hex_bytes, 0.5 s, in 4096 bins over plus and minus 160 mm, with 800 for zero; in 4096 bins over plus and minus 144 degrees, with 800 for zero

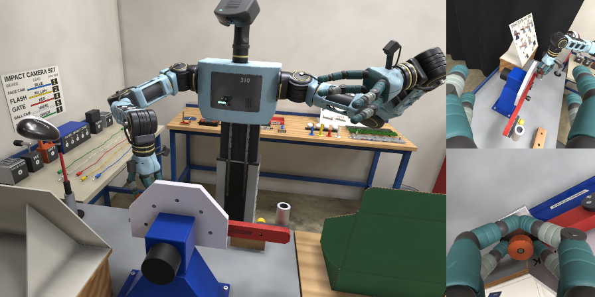R -206 465 723, -1 100 0, 79 1 -61, 0, tips 19 -7 127, 19 4 126, -19 20 131, -19 -20 131. L 258 135 619, -94 30 -18, -25 -20 95, 112, tips 18 66 131, 19 -66 131, -19 -66 131, -19 66 131. Base. Camera 1513, 2 39 92, 100 -4 0

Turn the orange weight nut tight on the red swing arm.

7977427D87FB7FE4FEB1C80071384380094286D80095C8798006A187A800800800800800800000800800800800800800800800800800800800800800800
